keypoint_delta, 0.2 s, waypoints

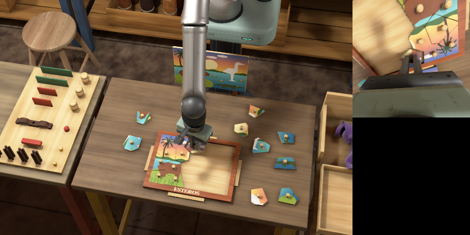R -7 1449 910, 0 100 0, -87 0 49, 11. Base. Camera 1480, -4 81 58, 100 5 0

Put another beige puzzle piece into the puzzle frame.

R499504501495500501503500497 B500500500
